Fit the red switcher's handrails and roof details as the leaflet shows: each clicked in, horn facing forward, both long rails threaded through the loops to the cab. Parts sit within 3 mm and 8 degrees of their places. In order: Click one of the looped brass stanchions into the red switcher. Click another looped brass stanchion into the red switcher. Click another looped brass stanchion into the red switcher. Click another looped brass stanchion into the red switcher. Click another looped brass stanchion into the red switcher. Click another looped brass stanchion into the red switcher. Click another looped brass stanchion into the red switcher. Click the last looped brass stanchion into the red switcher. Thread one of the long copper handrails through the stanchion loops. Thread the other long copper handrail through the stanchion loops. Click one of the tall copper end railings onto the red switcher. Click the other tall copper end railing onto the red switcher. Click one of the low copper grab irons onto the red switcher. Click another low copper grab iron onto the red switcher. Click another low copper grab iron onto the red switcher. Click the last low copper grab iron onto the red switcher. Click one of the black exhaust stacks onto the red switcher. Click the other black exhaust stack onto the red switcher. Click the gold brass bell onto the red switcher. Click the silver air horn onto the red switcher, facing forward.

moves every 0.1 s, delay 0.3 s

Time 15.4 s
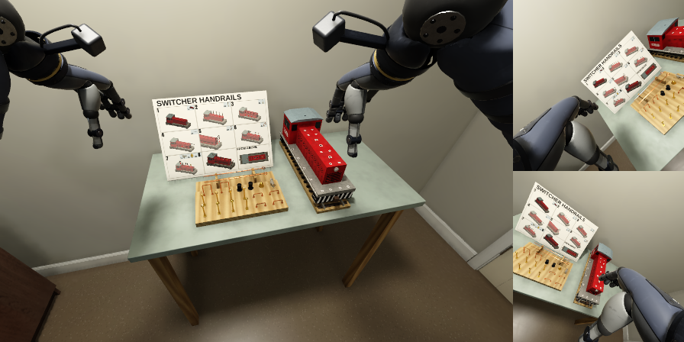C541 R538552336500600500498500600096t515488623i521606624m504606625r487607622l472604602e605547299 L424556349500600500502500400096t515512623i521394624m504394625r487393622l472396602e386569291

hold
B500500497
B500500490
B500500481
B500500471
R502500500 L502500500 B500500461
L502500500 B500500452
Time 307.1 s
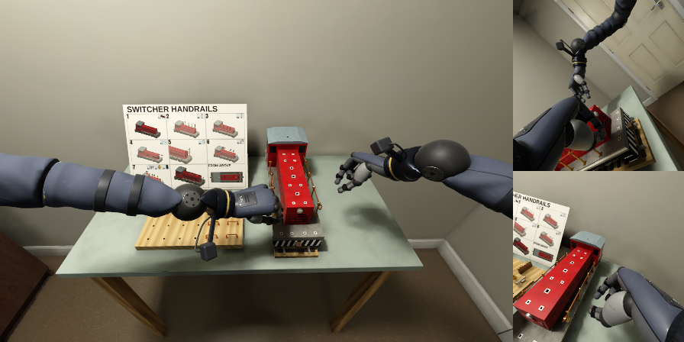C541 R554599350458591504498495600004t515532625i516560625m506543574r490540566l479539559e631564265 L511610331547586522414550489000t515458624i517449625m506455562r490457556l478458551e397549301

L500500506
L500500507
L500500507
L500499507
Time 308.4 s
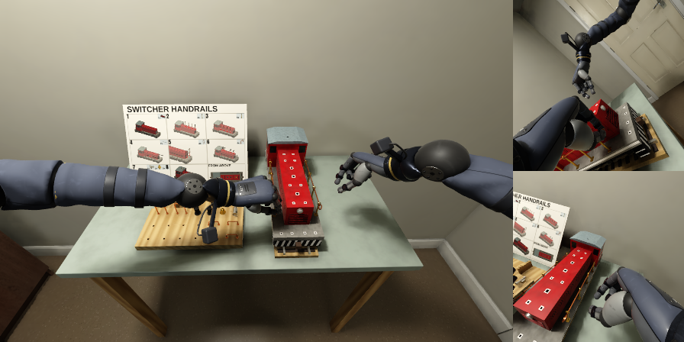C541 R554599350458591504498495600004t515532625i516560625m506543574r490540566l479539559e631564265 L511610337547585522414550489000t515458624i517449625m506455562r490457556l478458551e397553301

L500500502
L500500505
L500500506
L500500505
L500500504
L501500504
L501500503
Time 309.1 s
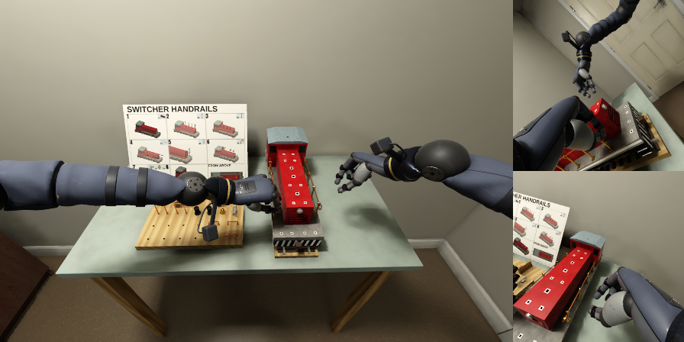C541 R554599350458591504498495600004t515532625i516560625m506543574r490540566l479539559e631564265 L511610339547585522414550489000t515458624i517449625m506455562r490457556l478458551e398554302

L500500502
L500500502
L500500502
hold
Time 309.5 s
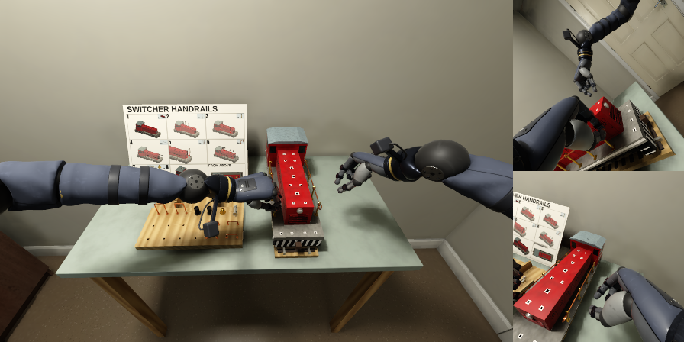C541 R554599350458591504498495600004t515532625i516560625m506543574r490540566l479539559e631564265 L511610341547585522414550489000t515458624i517449625m506455562r490457556l478458551e398555302

hold
hold
hold
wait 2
L501500500t501493498i501506498
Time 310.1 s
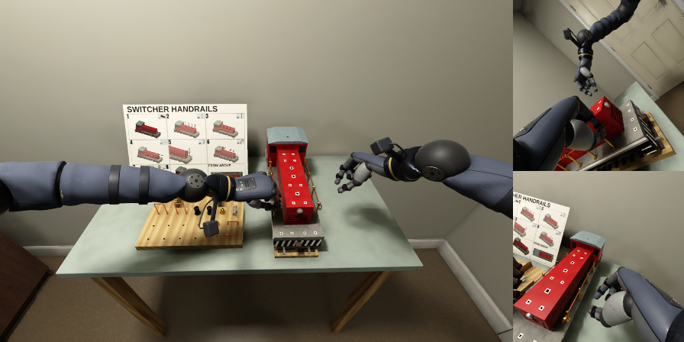C541 R554599350458591504498495600004t515532625i516560625m506543574r490540566l479539559e631564266 L511610341547585522414550489000t515458624i517449625m506455562r490457556l478458551e398555302

Lt500498499i500502499
Lt500501500i500499500
L500500500t500502500i500498500
Lt500503500i500496500
Lt500504500i499495500
Lt500506500i499493500m500501505r500502504l501502504
Lt500504500m500501504r500501503l500501503
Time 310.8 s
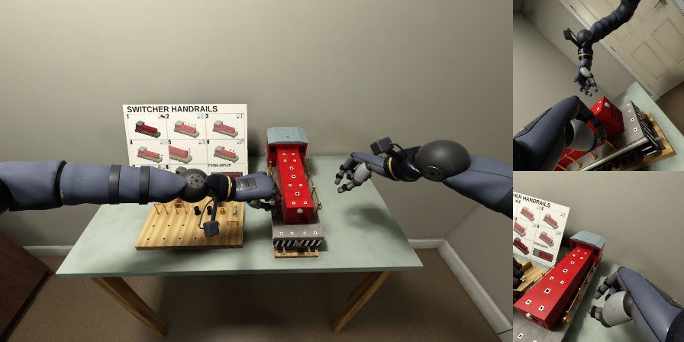C541 R554599350458591504498495600004t515532625i516560625m506543574r490540566l479539559e631564265 L511610341547585522414550489000t515461624i517447625m506455562r490457556l478458551e398555302

Lm500501507r500502506l501502506
Lt500501500i500498500m500500504r500501504l500501503
Lr500500504l500500503
Lm500500502r500500502l500500502
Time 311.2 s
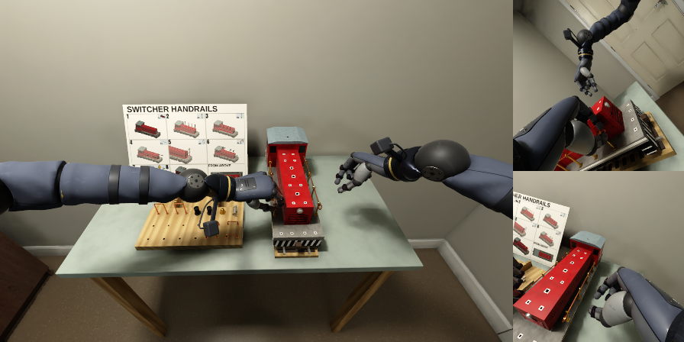C541 R554599350458591504498495600004t515532625i516560625m506543574r490540566l479539559e631564265 L511610341547585522414550489002t515466624i516441625m506456567r490459560l478460554e398555302

L500499499m500500502r500500502l501501502
L498496498m500500502r500500502l501500502
L496492496t499502500i499498500m500500502r500500502l501500501
L493489495m500500502r500501501l500500501
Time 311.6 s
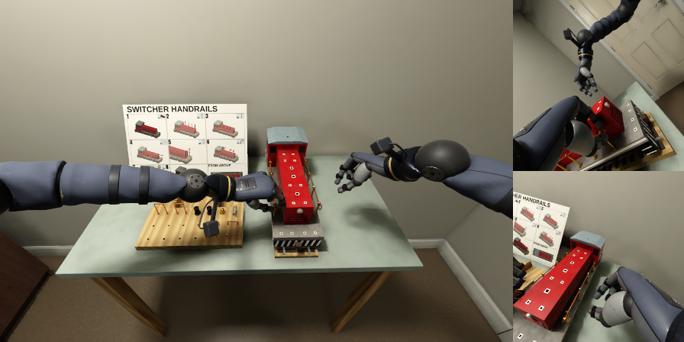C541 R554599350458591504498495600004t515532625i516560625m506543574r490540566l479539559e631564265 L511610341547585522414550489003t515467624i516440625m507457571r490459564l478461558e398555302

L492488495500499500500m500500502r500501501
L491491498500496500500t500501500
L491493501500493500500
L493497501
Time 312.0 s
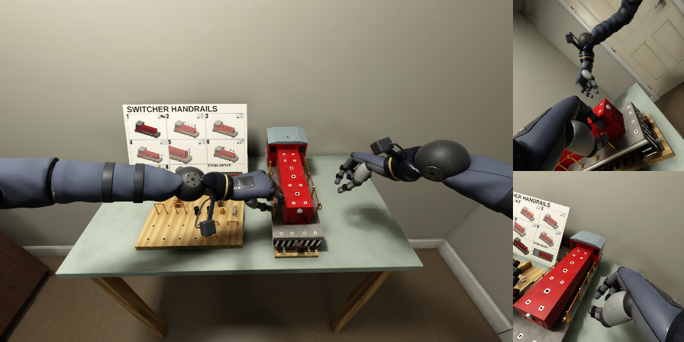C541 R554599350458590504498495600004t515532625i516560625m506543574r490540566l479539559e631564265 L509606339547585522414550489006t515468624i515438625m507457573r490460566l479461559e395550300

L497499500500498500500
hold
hold
L495497501500496500500
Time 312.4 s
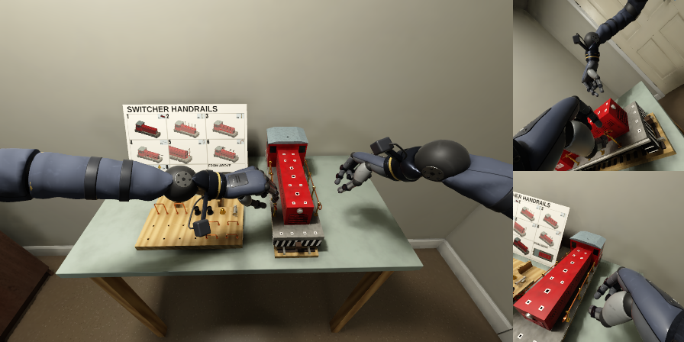C541 R554599350458590504498495600004t515532625i516560625m506543574r490540566l479539559e631564265 L506604339546585525415550483007t515469624i515438625m507457574r490460566l478461560e394545299

L489494502500491500500
L486493502500489500500e501470495
L486493503500488500500
L485492504500487500500
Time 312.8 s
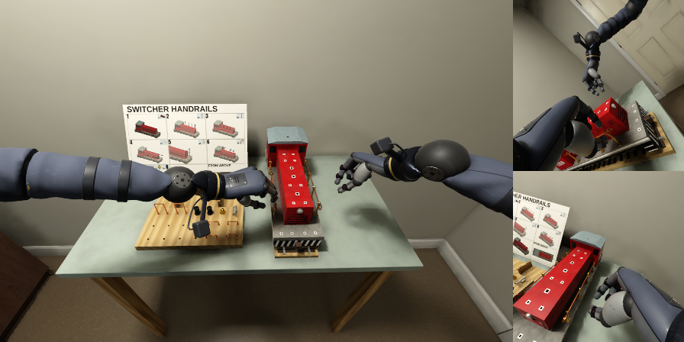C541 R554599350458591504498495600004t515532625i516560625m506543574r490540566l479539559e631564265 L504603340544585527416550479007t515469624i515438625m507457574r490460566l479461560e394541297

L484492504500486500500
L483491504500486500500
L483492503500486501500e500482491
L481496503500486501500e496492491
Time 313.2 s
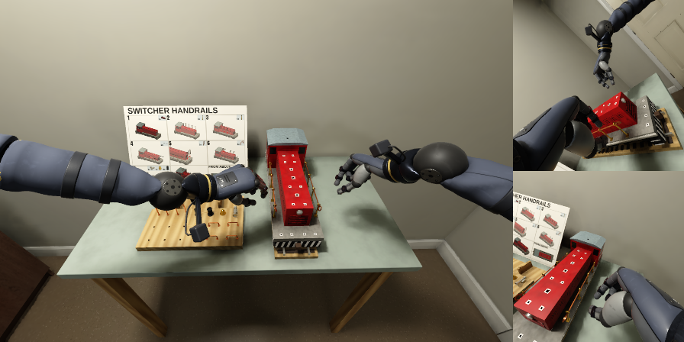C541 R554600350458590504498495600004t515532625i516560625m506543574r490540566l479539559e631564265 L497601342539585535422551464007t515469624i515438625m507457574r490460566l479461560e395530295

L478500504499485499500e491500492
L475505505498485498500e484511493
L472509505498485498500e479521492
L471512504498485497500e478527490
